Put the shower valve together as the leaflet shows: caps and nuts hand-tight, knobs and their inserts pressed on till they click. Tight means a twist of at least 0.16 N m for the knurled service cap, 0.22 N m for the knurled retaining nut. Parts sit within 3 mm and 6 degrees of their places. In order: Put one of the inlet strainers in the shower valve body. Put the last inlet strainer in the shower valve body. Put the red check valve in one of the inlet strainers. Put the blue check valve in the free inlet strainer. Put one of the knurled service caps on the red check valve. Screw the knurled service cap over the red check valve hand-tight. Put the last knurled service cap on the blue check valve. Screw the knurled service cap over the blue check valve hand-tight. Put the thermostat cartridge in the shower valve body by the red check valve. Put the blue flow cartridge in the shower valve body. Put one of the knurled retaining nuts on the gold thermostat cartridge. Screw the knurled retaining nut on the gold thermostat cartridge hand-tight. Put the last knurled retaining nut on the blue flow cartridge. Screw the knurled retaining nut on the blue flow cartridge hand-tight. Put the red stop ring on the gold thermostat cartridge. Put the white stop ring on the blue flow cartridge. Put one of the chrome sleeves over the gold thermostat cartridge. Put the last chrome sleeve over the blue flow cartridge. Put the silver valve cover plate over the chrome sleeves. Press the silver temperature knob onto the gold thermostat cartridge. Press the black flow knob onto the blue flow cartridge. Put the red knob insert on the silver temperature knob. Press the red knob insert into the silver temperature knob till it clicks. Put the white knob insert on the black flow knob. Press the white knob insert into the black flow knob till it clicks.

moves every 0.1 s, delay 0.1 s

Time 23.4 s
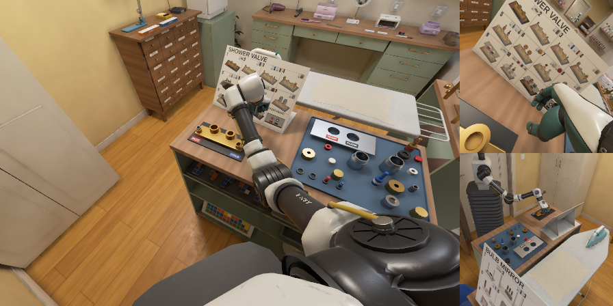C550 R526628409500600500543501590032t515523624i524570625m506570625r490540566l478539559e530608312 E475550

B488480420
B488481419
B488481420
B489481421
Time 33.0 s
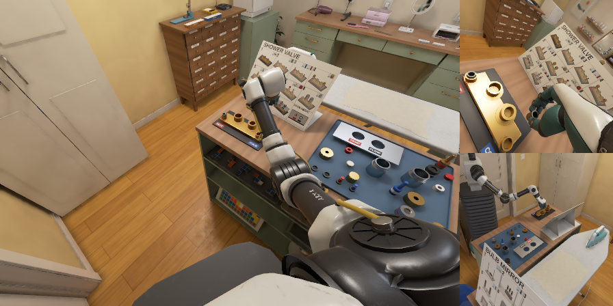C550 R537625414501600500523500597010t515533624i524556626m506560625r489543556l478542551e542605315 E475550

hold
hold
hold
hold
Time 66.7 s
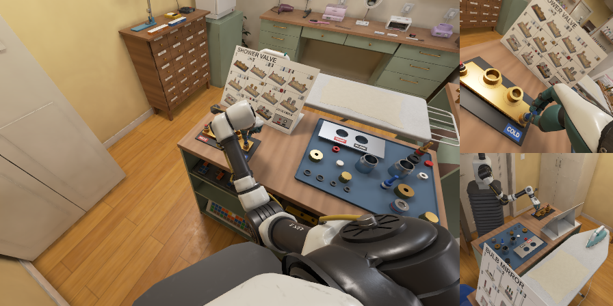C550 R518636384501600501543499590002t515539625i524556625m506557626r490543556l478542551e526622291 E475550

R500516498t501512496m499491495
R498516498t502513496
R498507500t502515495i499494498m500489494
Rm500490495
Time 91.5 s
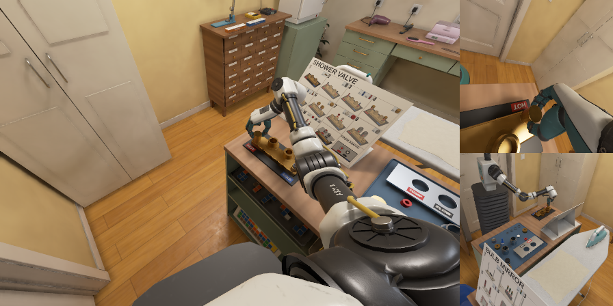C550 R531642394500600500402500519027t514525624i524568626m507567625r490540563l479540557e560603314 E475550

R500499498500553500500l500500498
R499499498501555500500r500500497l500500498
R499499498501555500500
R498499498501556500500r500501497l500501498
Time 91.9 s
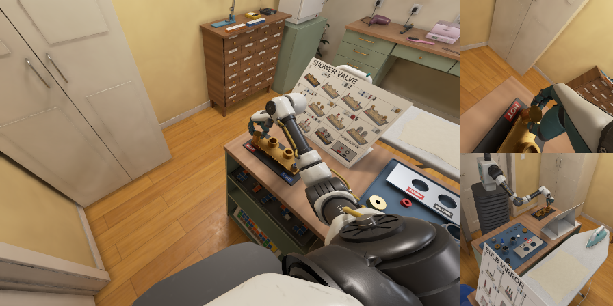C550 R531642394500600500439500579027t513525624i525567626m506567625r490540560l479540554e564613301 E475550

R498499498500558500500
R498499498500560500500
R498499499500561500500t506530489r499501498l500501498
R498499499500562499500
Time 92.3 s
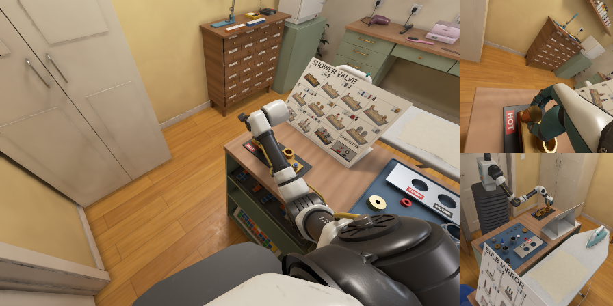C550 R531642394499600500513500599027t513525624i525567626m506566625r490541557l478541552e546620297 E475550

R498499499500561499500
R498499499500560499500t507531489r500502499
R498499499500561499500
R497499500500561499500
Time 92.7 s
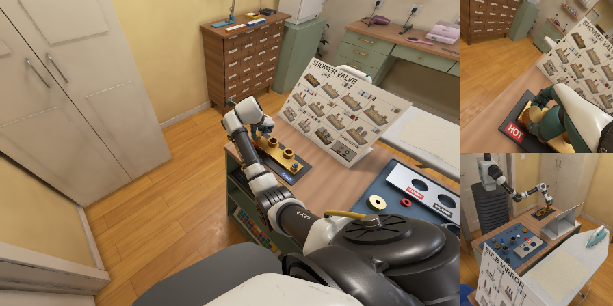C550 R531642394499600500581500559027t514524624i525567626m506566625r490543556l478542551e528615304 E475550

R497499500500560500500
R498498500500553500500
R498498500500544500500
R498499501500537500500
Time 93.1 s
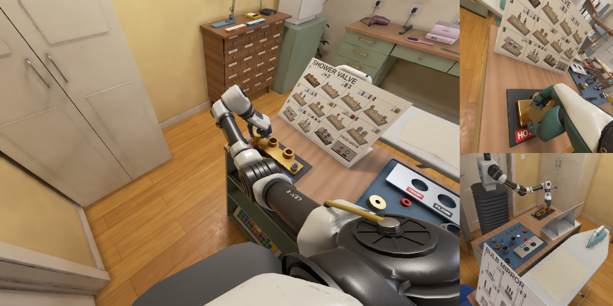C550 R531642394500600500600500491027t513525624i525567626m506566625r490543556l478541551e519600317 E475550

R498499501500533500500t508530490
R498498501500523500500
hold
hold
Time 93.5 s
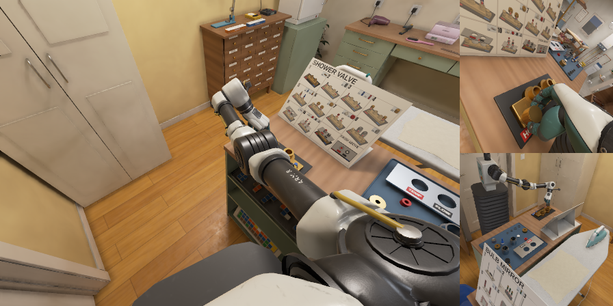C550 R531642394500600500592500460027t514525624i525567626m506566625r490543556l478541551e517586325 E475550

hold
Rt505518495i498489497m500491497
R499498501501499500500t501503500i500498500m500498500
Rt500498500i500502500m500502500
R499499501501497500500t500496500i500504500m500503500
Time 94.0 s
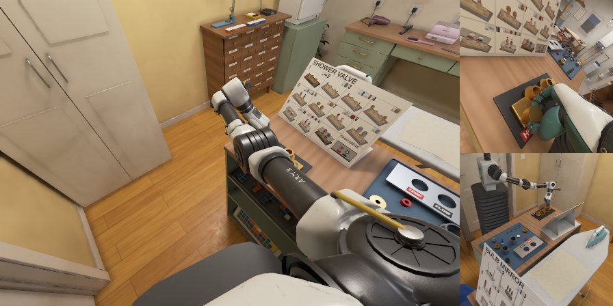C550 R531642394500600500592500461029t513523624i525568626m505567626r490543556l478541551e517587325 E475550

R498499501501486500500t501493499i500507499m500507499r500499501l500499501
R499499499500475500500t501492499i499510499m500510499r500499502l501498503
R499498497500468500500t501495500i499506500m501509499r500498506l501498505
R500497497500462500500t501499500m501505500r500499504l500500504
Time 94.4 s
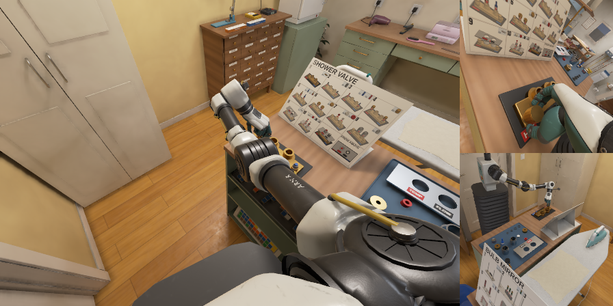C550 R531642394500600500598500482045t514516624i524577625m505576625r490542557l478540553e519598318 E475550

R499498498501453500500t501501501m501500501l500500503
R500499498501446500500i500499500r500498503
R500498498500442500500r500498503l500500502
R500498498500441499500m500499500r500499503
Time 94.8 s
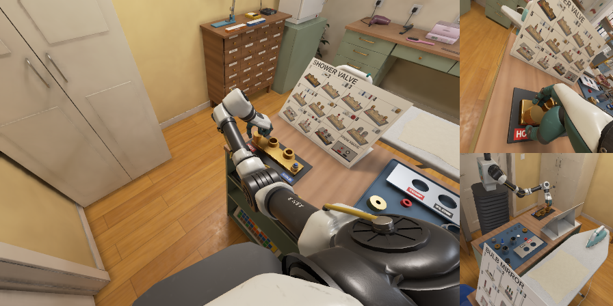C550 R531642394499600500590500545046t515516624i524577626m507578626r490540562l478540557e527614305 E475550

R500498499501440499500r500500502l500500502
R500498499501441500500
R500497499500441501500r500501502
R500498499500441501500l501500501
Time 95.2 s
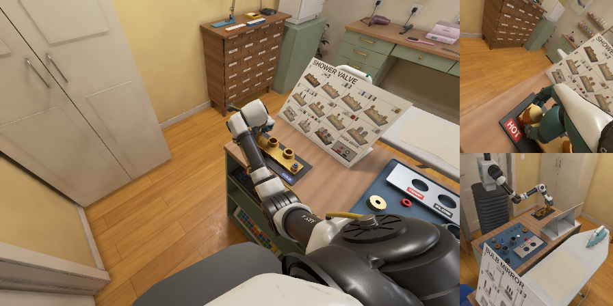C550 R531642394501600500530500596046t515517625i524577626m507577626r490539565l478540559e544621297 E475550

R499498499500441501500
R499498499500441501500l501499501
R499497499500442501500
R500498499500443501500
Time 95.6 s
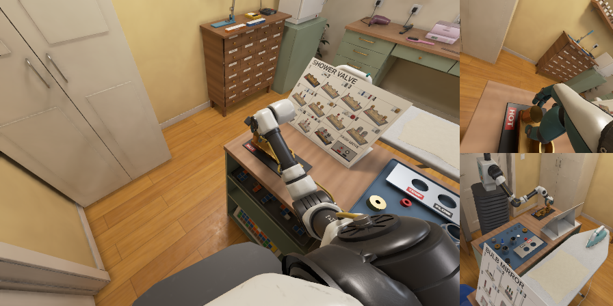C550 R531642394501600500452500588046t515517625i524577626m507577626r490540566l479539560e562615300 E475550

R500497500500445501500
R500497500499447501500
R500497500499449501500
R499497499499451501500t500501500i500498500m500498500
